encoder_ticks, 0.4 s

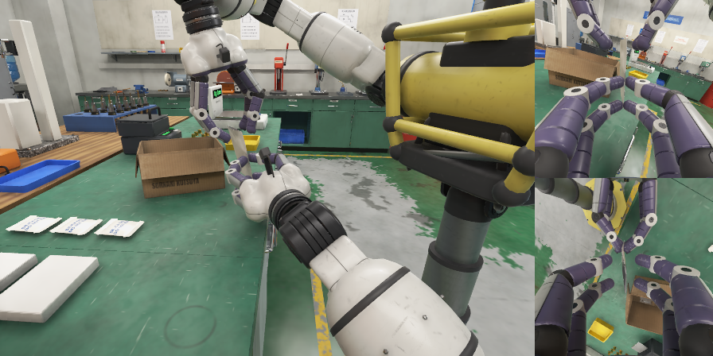R joints -50 143 63 103 -49 92 -131, 563 -266 225, -25 -2 -97, 96 13 -25, 46, tips 29 -36 234, 29 36 234, -29 36 234, -29 -35 235. L joints 37 22 -56 116 -97 29 -109, 530 -222 119, 7 -100 0, -97 -7 24, 0, tips 29 14 234, 29 -11 234, -29 -14 235, -29 11 235. Torso joints 561. Camera 698 477 376, -27 -89 -36, -96 29 1
1477,3677,2765,3215,1496,3094,552,46,29,-36,234,29,36,234,-29,36,234,-29,-35,235,2464,2294,1413,3369,943,2381,809,0,29,14,234,29,-11,234,-29,-14,235,-29,11,235,561

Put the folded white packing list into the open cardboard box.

1475,3673,2762,3225,1488,3084,549,47,29,-36,234,29,36,234,-29,36,234,-29,-36,234,2463,2294,1413,3369,943,2381,809,0,30,10,233,29,-7,233,-29,-8,232,-29,5,233,561
